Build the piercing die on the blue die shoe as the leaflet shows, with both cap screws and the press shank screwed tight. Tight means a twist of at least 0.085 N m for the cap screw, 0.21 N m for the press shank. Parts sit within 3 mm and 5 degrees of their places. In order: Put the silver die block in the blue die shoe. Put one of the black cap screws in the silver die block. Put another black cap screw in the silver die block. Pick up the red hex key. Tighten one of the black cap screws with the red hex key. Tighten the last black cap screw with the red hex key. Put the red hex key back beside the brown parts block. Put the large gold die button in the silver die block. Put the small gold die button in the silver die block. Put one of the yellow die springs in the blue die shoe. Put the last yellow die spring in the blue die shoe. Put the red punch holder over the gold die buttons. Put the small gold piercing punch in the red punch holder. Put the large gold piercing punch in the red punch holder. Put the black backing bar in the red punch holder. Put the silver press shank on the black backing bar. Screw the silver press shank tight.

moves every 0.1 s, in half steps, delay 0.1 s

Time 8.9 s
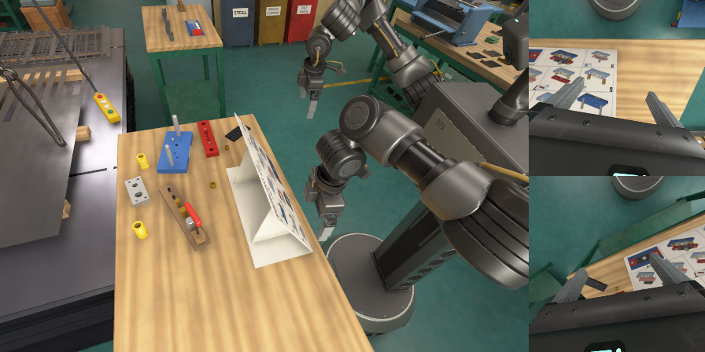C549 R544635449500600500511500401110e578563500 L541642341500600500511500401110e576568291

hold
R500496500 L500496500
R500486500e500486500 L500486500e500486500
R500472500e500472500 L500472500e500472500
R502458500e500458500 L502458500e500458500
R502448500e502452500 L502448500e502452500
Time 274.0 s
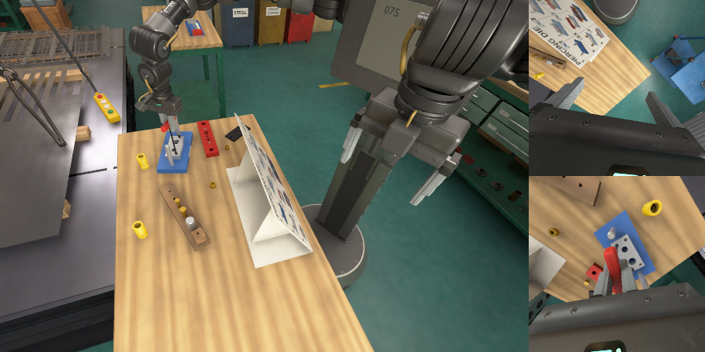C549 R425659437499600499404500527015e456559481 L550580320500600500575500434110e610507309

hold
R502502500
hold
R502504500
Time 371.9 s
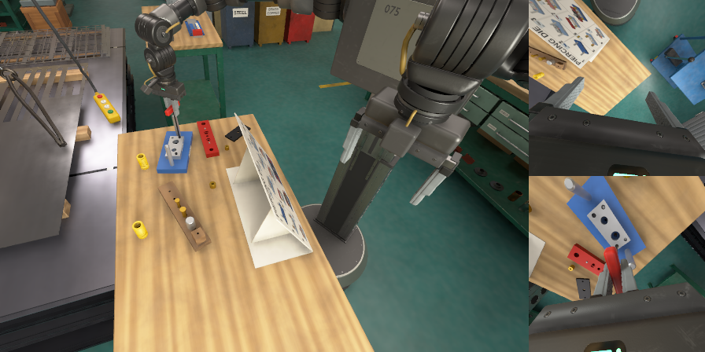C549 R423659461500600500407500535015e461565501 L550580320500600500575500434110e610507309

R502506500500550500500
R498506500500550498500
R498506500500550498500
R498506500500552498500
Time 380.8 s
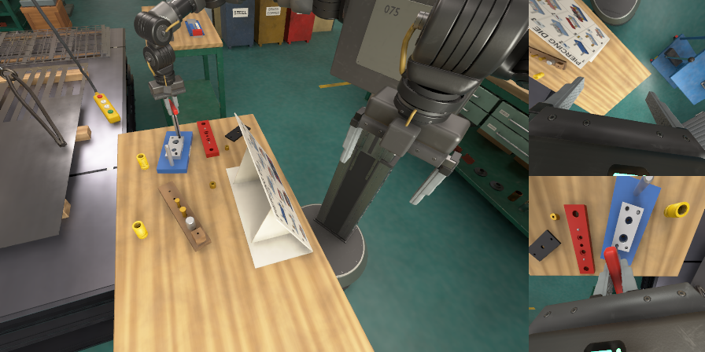C549 R423658461501600500417501445015e461563500 L550580320500600500575500434110e610507309

hold
hold
hold
hold
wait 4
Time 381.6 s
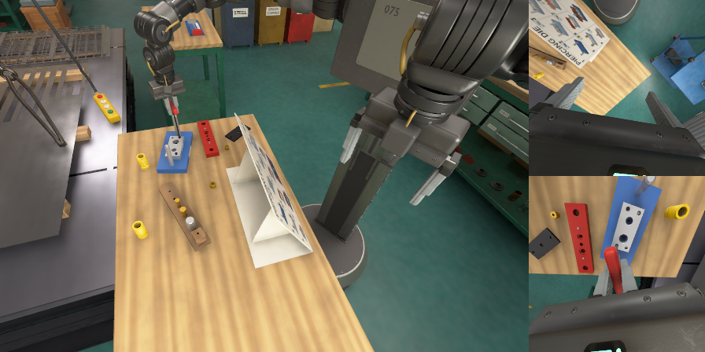C549 R423658461501600500417501444015e461563500 L550580320500600500575500434110e610507309

R502502502
hold
R500504500
hold
R500504500
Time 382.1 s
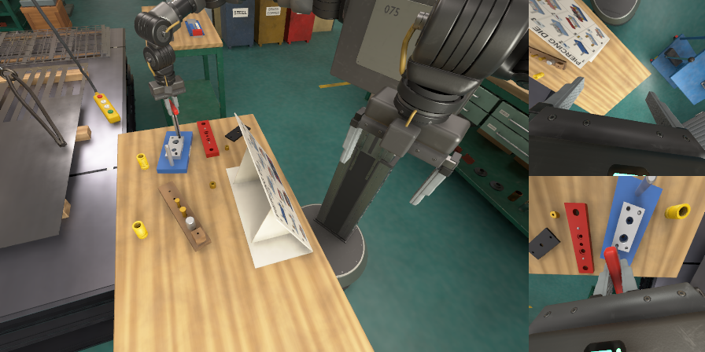C549 R423658461501600500417501444015e461563500 L550580320500600500575500434110e610507309

hold
R500502500
R500502500
R500504500
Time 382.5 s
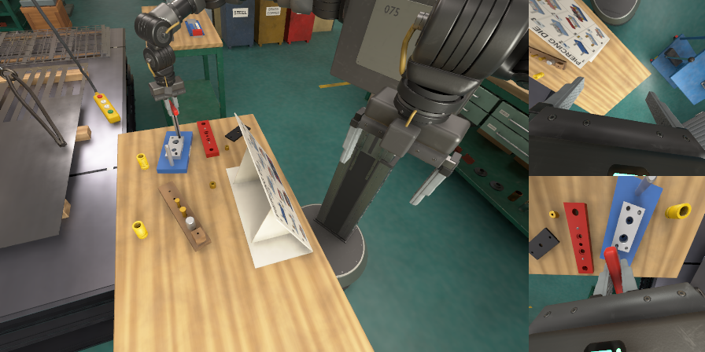C549 R423659461501600500417501444015e461563500 L550580320500600500575500434110e610507309

R502504500
R502504500
hold
R500506500
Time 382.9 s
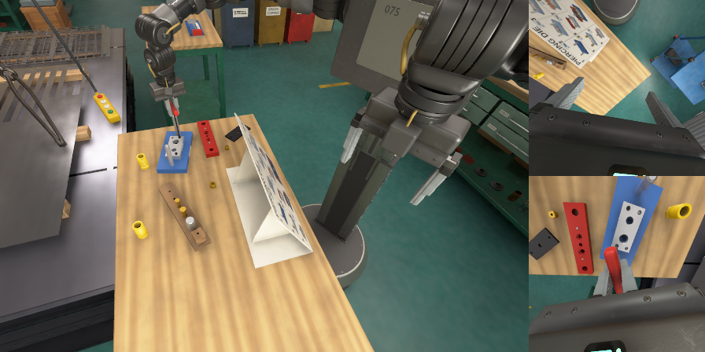C549 R423659461500600500417500444015e461563500 L550580320500600500575500434110e610507309

R500500500
hold
hold
R500500500
hold
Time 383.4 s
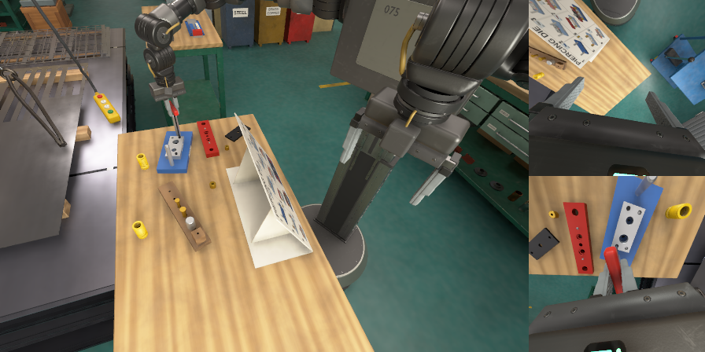C549 R423659461501600500417501444015e461563500 L550580320500600500575500434110e610507309

hold
hold
hold
hold
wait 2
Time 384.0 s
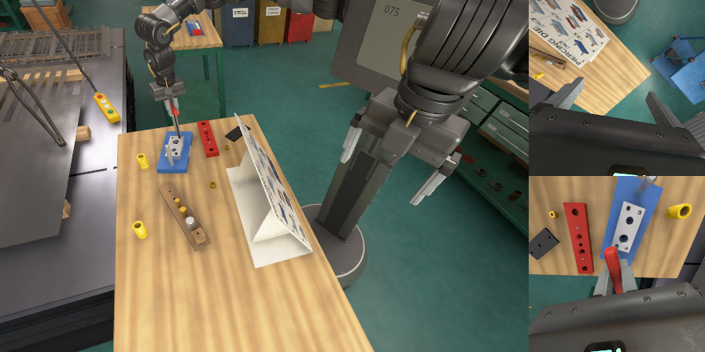C549 R423659461501600500417501444015e461563500 L550580320500600500575500434110e610507309

R500500500500508500500
R500502500500526500500
R500504500500542500500
R502506500500550500500
R502506500500552500500
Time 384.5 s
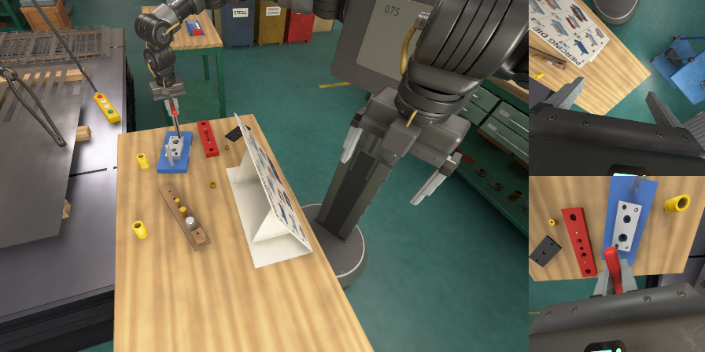C549 R423659461501600500410501457015e461564500 L550580320500600500575500434110e610507309

R502506500500552500500
R498506500500550498500
R498506500500552498500
R502506500500552500500
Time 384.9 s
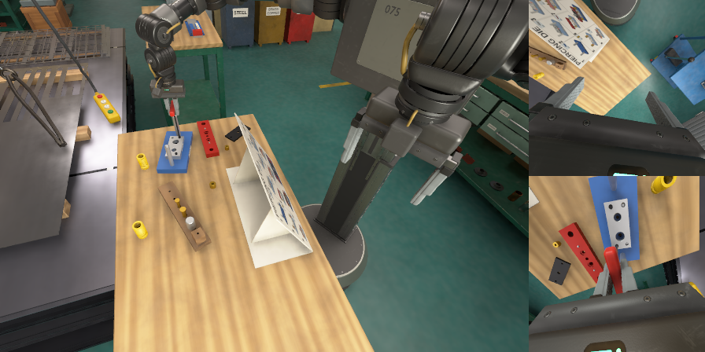C549 R423659461500600500401500489015e461565500 L550580320500600500575500434110e610507309

R500506500500552500500
R500506500500550500500
R498506500500552498500
R500506500500552500500
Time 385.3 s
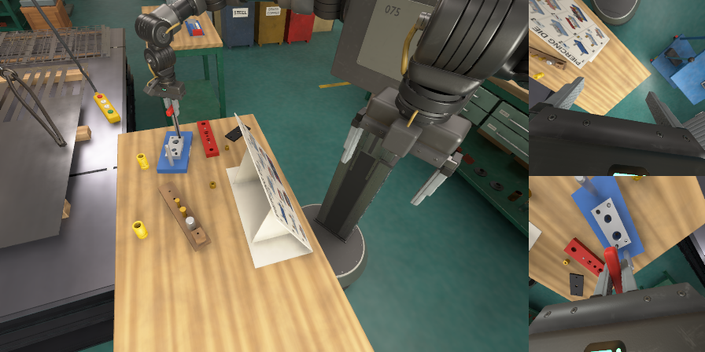C549 R423659461501600500403501523015e461565500 L550580320500600500575500434110e610507309

R500506500500552500500
R500506500500552500500
R500506500500552500500
R500506500500552500500
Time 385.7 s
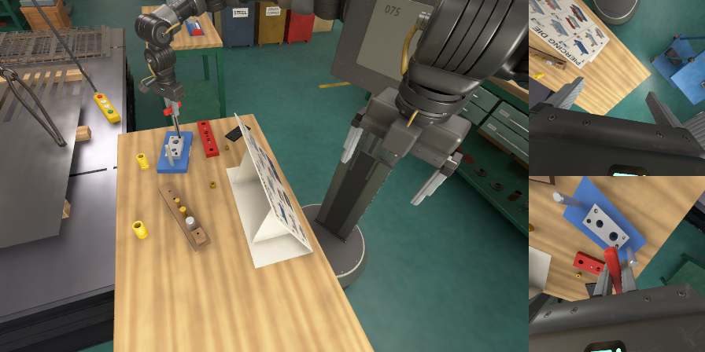C549 R423659461500600500416500554015e461566500 L550580320500600500575500434110e610507309

R500506500500552500500
R498506500500552498500
R498506500500552498500
R500506500500550500500
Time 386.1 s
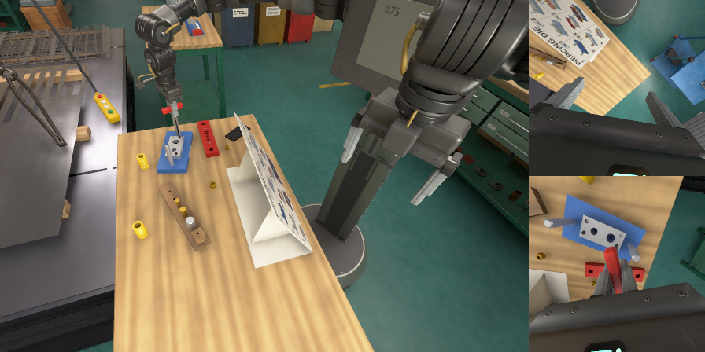C549 R423659461500600500440500580015e461567501 L550580320500600500575500434110e610507309

R500506500500552500500
R500506500500552500500
R500506500500552500500
R500506500500550500500
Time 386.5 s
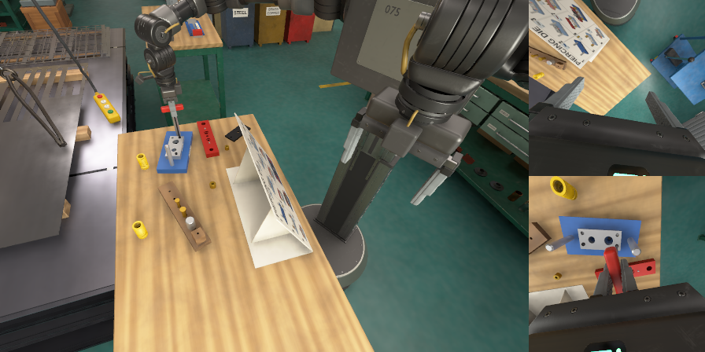C549 R423659461501600500470500595015e462568501 L550580320500600500575500434110e610507309

R500506500500550500500
R500506500500552500500
R500506500500552500500
R498506500500552498500
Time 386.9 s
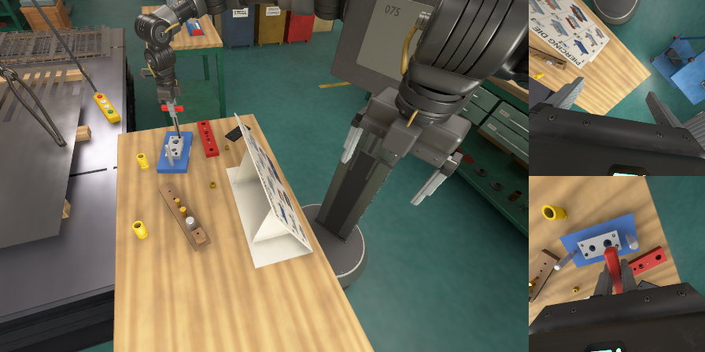C549 R423659461500600500503500600015e462568501 L550580320500600500575500434110e610507309

R498506500500552498500
R500506500500552500500
R500506500500552500500
R500506500500552500500
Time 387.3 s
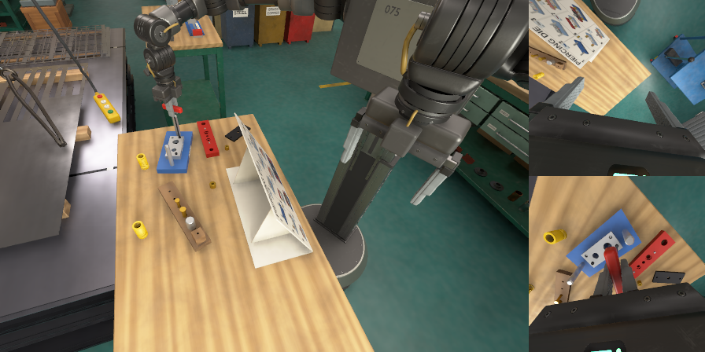C549 R423659461501600500537500593015e462569501 L550580320500600500575500434110e610507309

R500506500500552500500
R500506500500552500500
R500506500500550500500
R500506500500550500500
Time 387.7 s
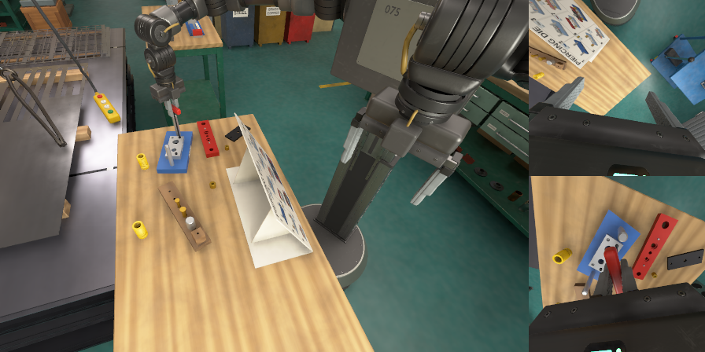C549 R423659461500600500566500575015e462570501 L550580320500600500575500434110e610507309

R500506500500552500500
R498506500500552498500
R498506500500552498500
R502506500500552500500
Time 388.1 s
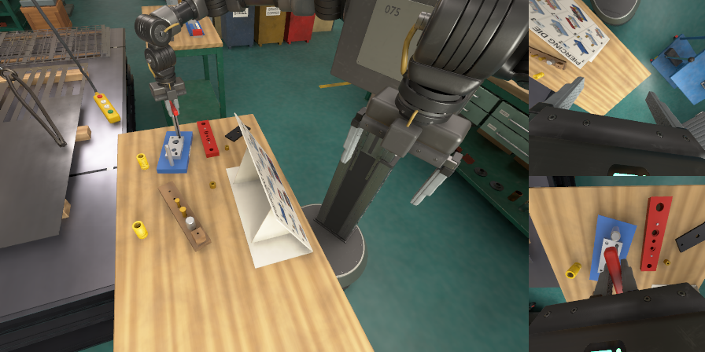C549 R423659461500600500587500549015e462570501 L550580320500600500575500434110e610507309

R500506502500552500500
R500506500500552500500
R498506500500550498500
R500506498502550500500
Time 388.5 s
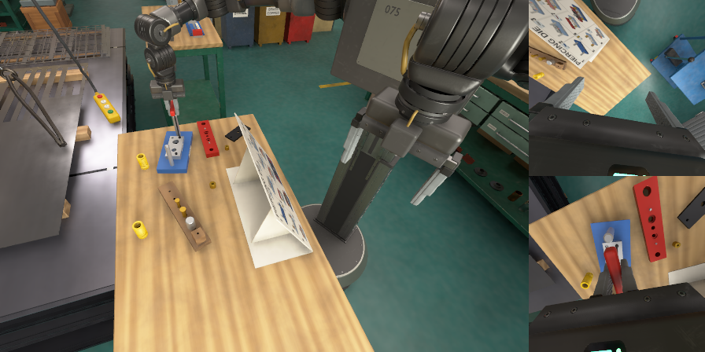C549 R423660461500600499599500516015e462571501 L550580320500600500575500434110e610507309

R502506500500552500500
R500506500500552500500
R498506500500552498500
R498506500500552498500
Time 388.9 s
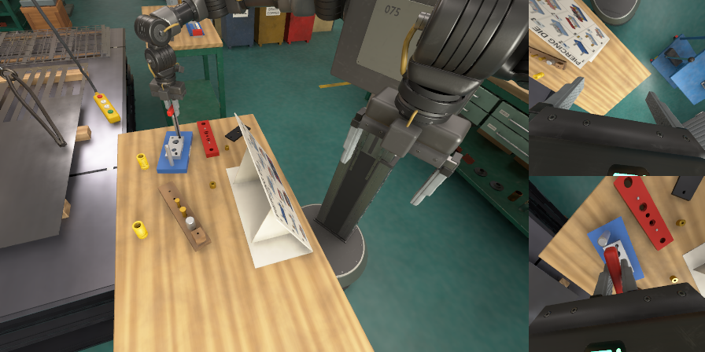C549 R423660461500600500599500483015e463572502 L550580320500600500575500434110e610507309

R502506500500552500500
R500506500500552500500
R502506500500552500500
R498506500500552498500
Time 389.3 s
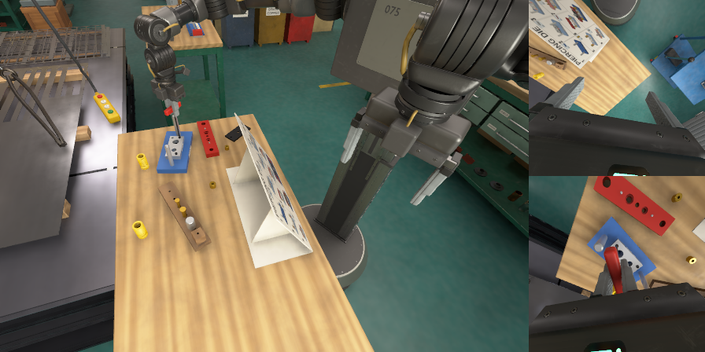C549 R423660461500600500587500451015e463573501 L550580320500600500575500434110e610507309

R500506500500552500500
R498506500500552498500
R500506500500552500500
R502506500500552500500
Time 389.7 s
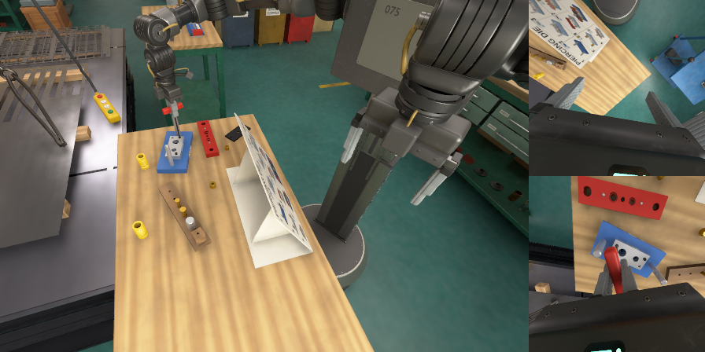C549 R423660461500600500565500424015e463574501 L550580320500600500575500434110e610507309

R500506500500552500500
R502506502498550500500
R500506502498550498500
R502506500500552500500
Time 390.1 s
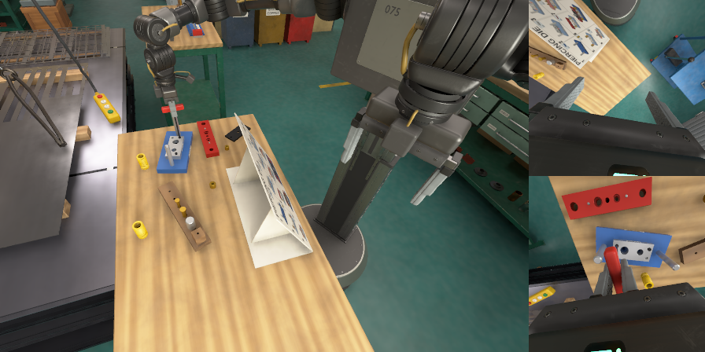C549 R423660461500600500536500407015e463574501 L550580320500600500575500434110e610507309

R500506500500552498500
R500506500500542498500
R500506500500524498500
R500506500
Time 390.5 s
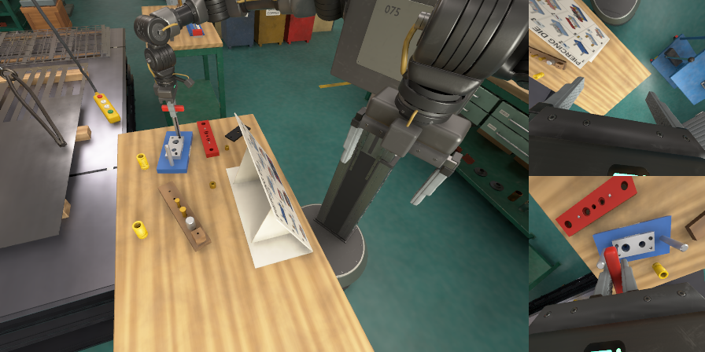C549 R423660461500600500504500400015e463575502 L550580320500600500575500434110e610507309

R502506500500502500500
hold
hold
R500500500
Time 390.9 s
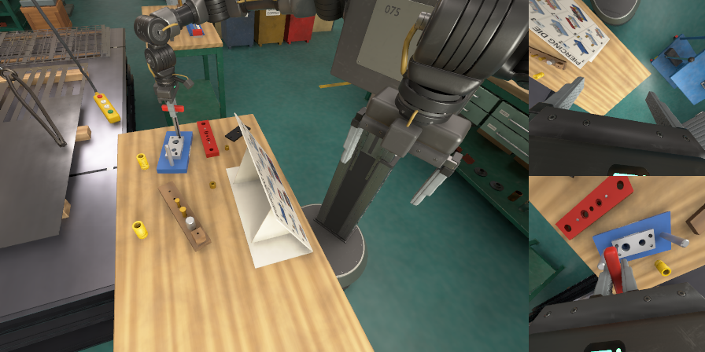C549 R423660461500600500500500400015e463575502 L550580320500600500575500434110e610507309

R500494500
R500490500e498486500
R498490500500494498500
R500492500500458500500e496478499
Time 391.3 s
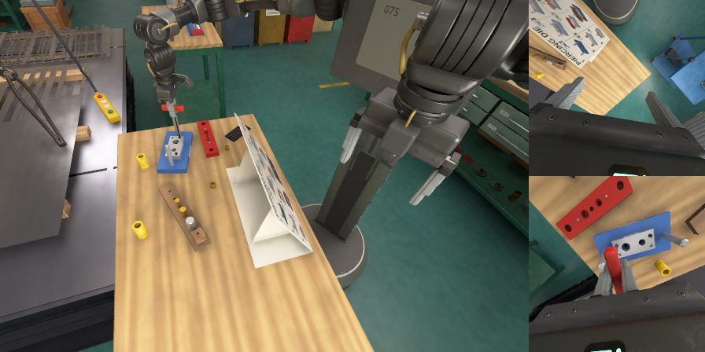C549 R423659461501600500500500400015e463574502 L550580320500600500575500434110e610507309

R502496500500418500500
R500496500498394500500
R500500502498388500500
R498500502498386500500
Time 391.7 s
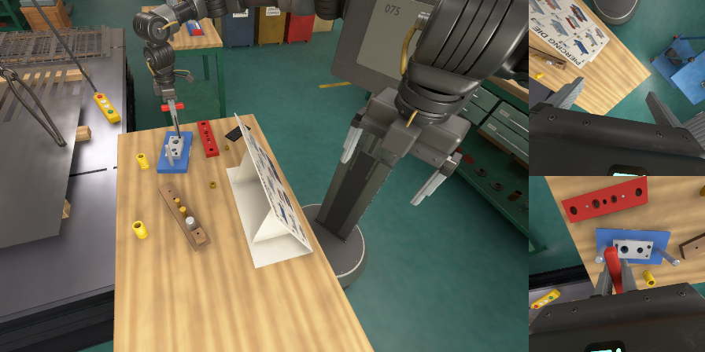C549 R423658461501600500542499409015e462571501 L550580320500600500575500434110e610506309

R500500500500386500500
R500500498500386500500
R504500497500388502500
R502500502498388502500e496488503
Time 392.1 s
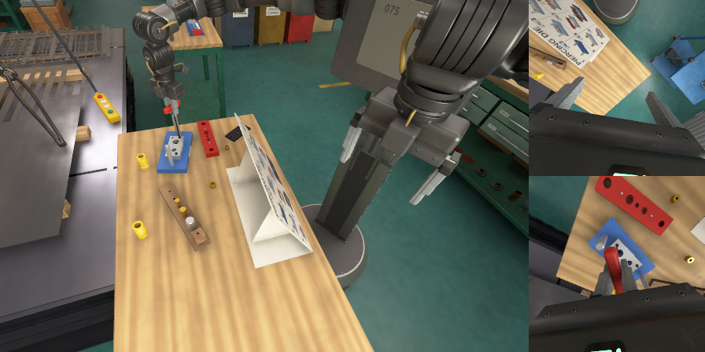C549 R423658461501600500593499464015e462571501 L550580321500600500575500434110e610506309

R500498502498386500500
R500498500500386500500
R500498498500386500500
R500500498500386500500
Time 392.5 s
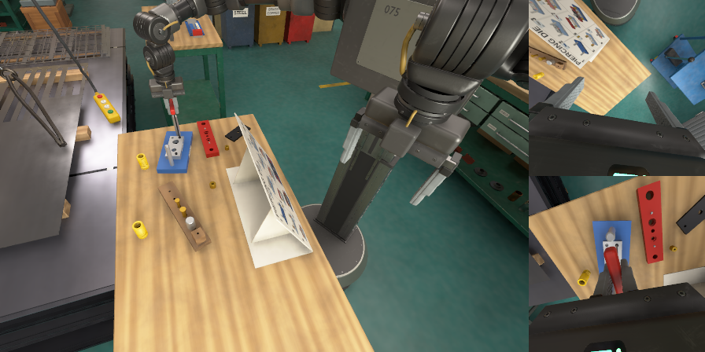C549 R423658461501600500593499537015e462569501 L550580320500600500575500434110e610507309

R500498498498386500500
R500500500498386500500
R500500502498386500500
R500500502498386500500
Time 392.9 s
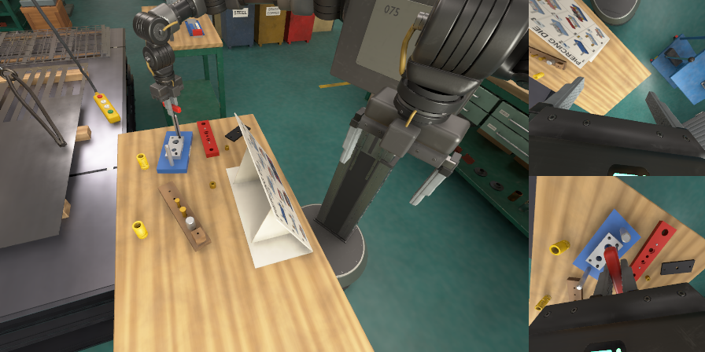C549 R423658461501600500542500591015e462568501 L550580320500600500575500434110e610507309

R504498501498386502500
R504498499498386502500e496488501
R502498498500386500500
R500498498500386500500
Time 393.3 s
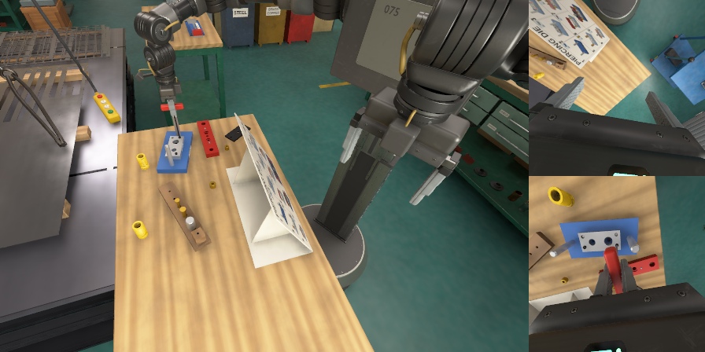C549 R423658461500600500468501595015e462567502 L550580320500600500575500434110e610507309

R500500500500386500500
R501500504498388500500
R500498502498388500500
R500498502498386500500
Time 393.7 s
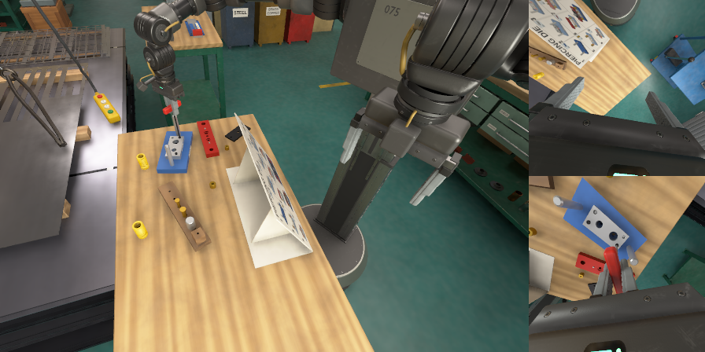C549 R423658461501600500412501547015e461565501 L550580320500600500575500434110e610507309

R502500498500386500500
R500500498500384500500
R500498498500392500500
R500498500500428500500
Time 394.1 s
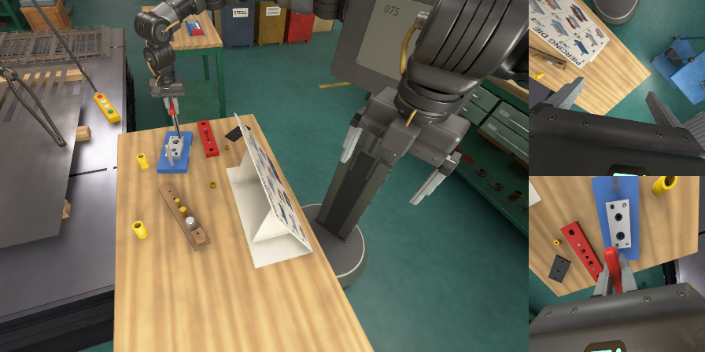C549 R423658461501600500404501473015e461565501 L550580321500600500575500434110e610507309

hold
hold
hold
hold
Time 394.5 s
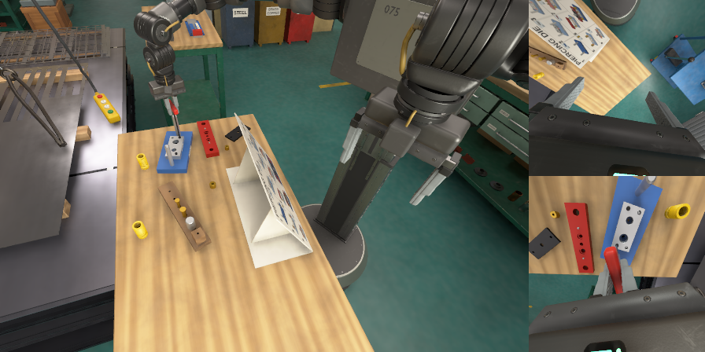C549 R423658461501600500417501444015e461564500 L550580320500600500575500434110e610507309

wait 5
R500500500500498500500
hold
R500502500
R500502500
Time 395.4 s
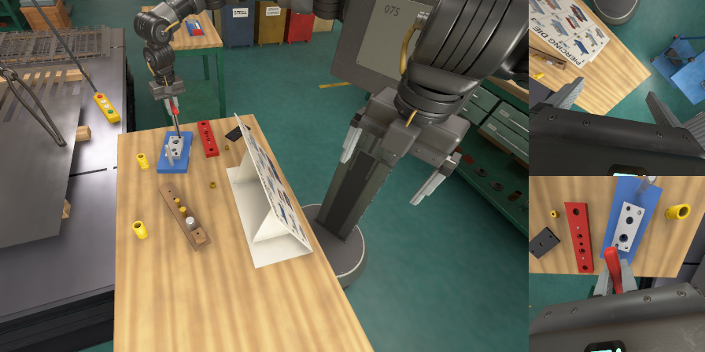C549 R423658461501600500417501444015e461564500 L550580320500600500575500434110e610507309

R500504500
hold
R502504500
hold
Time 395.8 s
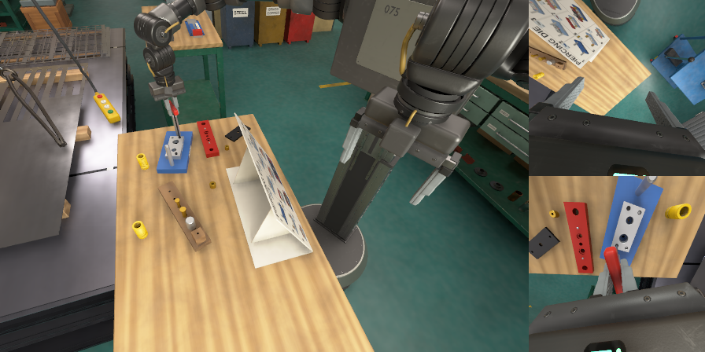C549 R423659461501600500417501444015e461565500 L550580320500600500575500434110e610507309

R500504500
hold
R500504500
hold
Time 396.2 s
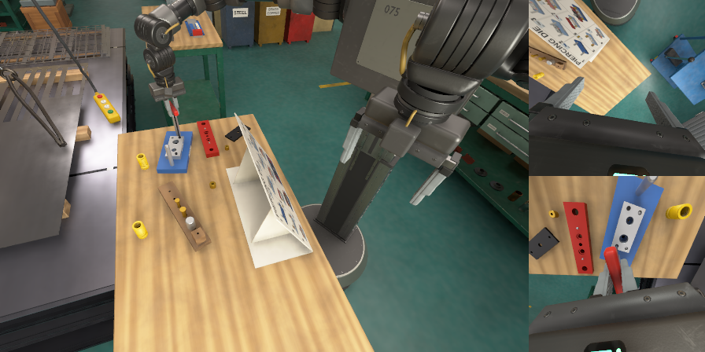C549 R423660461501600500417501444015e461565500 L550580320500600500575500434110e610507309

R500504500
R500506500
R500500500
hold
hold
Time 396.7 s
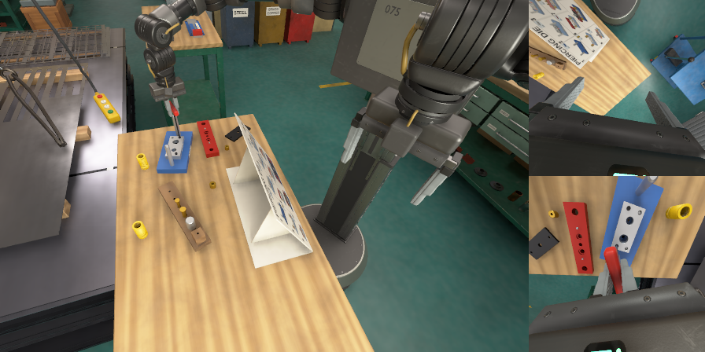C549 R423660461501600500417501444015e461565500 L550580320500600500575500434110e610507309

hold
hold
hold
hold
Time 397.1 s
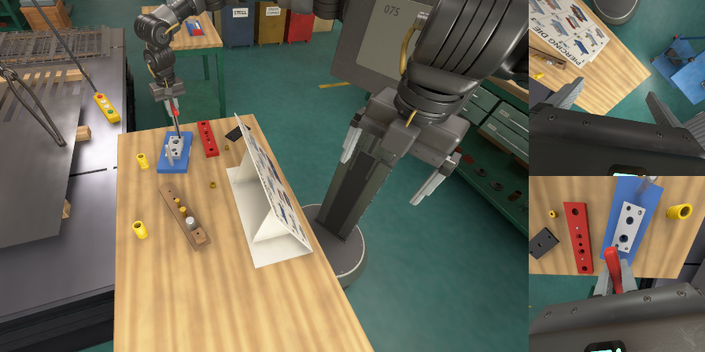C549 R423660461501600500417501444015e461565500 L550580320500600500575500434110e610507309

hold
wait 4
R500502500500510500500
R500504500500528500500
R500504500500544500500
